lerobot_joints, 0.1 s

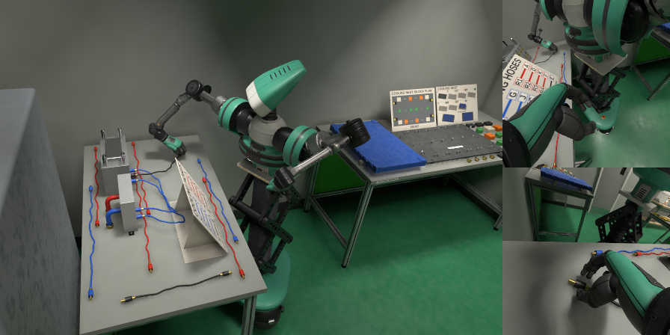R joints 40 103 -85 83 -58 90 38, 86 -582 883, -33 -8 -94, -43 90 7, 28, tips 15 25 124, 23 68 126, 6 69 125, -10 40 66, -21 39 59. L joints -2 132 0 117 -20 88 94, 254 290 1143, -35 20 -92, 32 94 9, 29, tips 15 -25 124, 24 -69 125, 7 -68 125, -10 -40 66, -21 -39 60. Torso joints 320. Base. Camera 1307 917 2093, -65 -51 -56, -65 76 8
{"right_j1.pos": 39.6, "right_j2.pos": 103.1, "right_j3.pos": -84.5, "right_j4.pos": 82.9, "right_j5.pos": -58.2, "right_j6.pos": 90.0, "right_j7.pos": 37.8, "right_grip.pos": 29, "right_thumb_x.pos": 15.1, "right_thumb_y.pos": 25.1, "right_thumb_z.pos": 124.3, "right_index_x.pos": 23.4, "right_index_y.pos": 68.0, "right_index_z.pos": 125.7, "right_middle_x.pos": 6.5, "right_middle_y.pos": 68.5, "right_middle_z.pos": 125.5, "right_ring_x.pos": -9.8, "right_ring_y.pos": 40.3, "right_ring_z.pos": 66.0, "right_little_x.pos": -21.4, "right_little_y.pos": 39.4, "right_little_z.pos": 59.4, "left_j1.pos": -1.9, "left_j2.pos": 131.7, "left_j3.pos": 0.0, "left_j4.pos": 117.4, "left_j5.pos": -20.1, "left_j6.pos": 88.1, "left_j7.pos": 94.3, "left_grip.pos": 30, "left_thumb_x.pos": 15.2, "left_thumb_y.pos": -24.9, "left_thumb_z.pos": 124.2, "left_index_x.pos": 24.1, "left_index_y.pos": -68.8, "left_index_z.pos": 124.8, "left_middle_x.pos": 6.5, "left_middle_y.pos": -68.4, "left_middle_z.pos": 125.3, "left_ring_x.pos": -9.9, "left_ring_y.pos": -40.1, "left_ring_z.pos": 66.2, "left_little_x.pos": -21.2, "left_little_y.pos": -38.9, "left_little_z.pos": 59.9, "t1.pos": 320.5, "forward.pos": 0.0, "left.pos": 0.0, "turn_left.pos": 0.0}

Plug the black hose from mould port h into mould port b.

{"right_j1.pos": 38.8, "right_j2.pos": 100.9, "right_j3.pos": -85.4, "right_j4.pos": 80.7, "right_j5.pos": -57.8, "right_j6.pos": 89.1, "right_j7.pos": 36.9, "right_grip.pos": 29, "right_thumb_x.pos": 15.1, "right_thumb_y.pos": 25.4, "right_thumb_z.pos": 124.3, "right_index_x.pos": 23.4, "right_index_y.pos": 68.0, "right_index_z.pos": 125.7, "right_middle_x.pos": 5.9, "right_middle_y.pos": 69.2, "right_middle_z.pos": 124.7, "right_ring_x.pos": -9.9, "right_ring_y.pos": 40.4, "right_ring_z.pos": 66.5, "right_little_x.pos": -21.2, "right_little_y.pos": 39.4, "right_little_z.pos": 59.6, "left_j1.pos": -1.9, "left_j2.pos": 131.6, "left_j3.pos": 0.0, "left_j4.pos": 117.5, "left_j5.pos": -20.1, "left_j6.pos": 88.1, "left_j7.pos": 94.3, "left_grip.pos": 30, "left_thumb_x.pos": 15.2, "left_thumb_y.pos": -24.7, "left_thumb_z.pos": 124.2, "left_index_x.pos": 24.3, "left_index_y.pos": -68.6, "left_index_z.pos": 124.9, "left_middle_x.pos": 6.5, "left_middle_y.pos": -69.1, "left_middle_z.pos": 125.4, "left_ring_x.pos": -10.0, "left_ring_y.pos": -40.1, "left_ring_z.pos": 66.3, "left_little_x.pos": -21.0, "left_little_y.pos": -39.5, "left_little_z.pos": 59.3, "t1.pos": 320.5, "forward.pos": 0.0, "left.pos": -0.1, "turn_left.pos": 0.0}
